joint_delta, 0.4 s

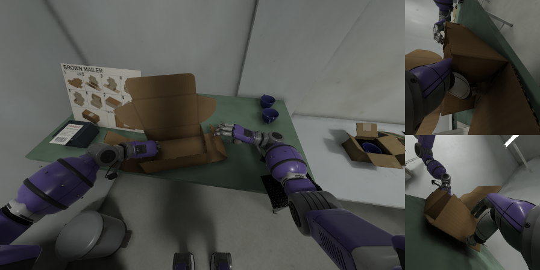R joints 44 16 -8 55 113 -81 -111, 514 -83 886, 28 78 -55, 0 58 82, 59, tips 10 9 124, 21 86 126, 5 81 125, -13 83 122. L joints 27 52 -29 103 66 -35 -76, 480 231 839, 61 11 -79, -16 99 2, 0, tips 21 -40 123, 19 -52 125, 3 -49 121, -12 -46 117. Torso joints 484. Base. Head 0 51. Camera 134 -1 1370, 63 0 -77, 0 -100 0

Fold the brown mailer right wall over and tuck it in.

R514517435625424543641493t506499500i500500499m499505500r500504500 L497496498496502508494500t500476489i501513494m502511492r501499501 B500500500
